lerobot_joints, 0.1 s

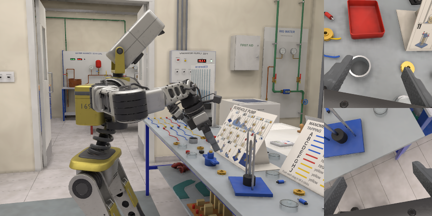R joints 91 62 -85 129 70 -80 -119, 434 -204 223, 47 6 -88, 14 -99 0, 110. L joints 129 128 -121 100 -97 50 -21, 329 612 132, 71 8 -69, 11 -99 0, 82. Torso joints 405. Base. Camera 381 -1194 476, -12 98 -13, 99 13 1
{"right_j1.pos": 91.4, "right_j2.pos": 61.9, "right_j3.pos": -85.3, "right_j4.pos": 129.3, "right_j5.pos": 69.7, "right_j6.pos": -80.0, "right_j7.pos": -119.1, "right_grip.pos": 100, "left_j1.pos": 128.5, "left_j2.pos": 128.5, "left_j3.pos": -121.4, "left_j4.pos": 99.9, "left_j5.pos": -97.1, "left_j6.pos": 50.4, "left_j7.pos": -21.3, "left_grip.pos": 75, "t1.pos": 405.3, "forward.pos": 0.0, "left.pos": 0.0, "turn_left.pos": 0.0}

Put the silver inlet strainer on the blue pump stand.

{"right_j1.pos": 88.1, "right_j2.pos": 72.8, "right_j3.pos": -86.5, "right_j4.pos": 131.4, "right_j5.pos": 62.6, "right_j6.pos": -71.7, "right_j7.pos": -122.6, "right_grip.pos": 100, "left_j1.pos": 133.3, "left_j2.pos": 127.3, "left_j3.pos": -129.7, "left_j4.pos": 90.9, "left_j5.pos": -95.3, "left_j6.pos": 45.1, "left_j7.pos": -27.3, "left_grip.pos": 75, "t1.pos": 404.8, "forward.pos": 0.0, "left.pos": 0.0, "turn_left.pos": 0.0}
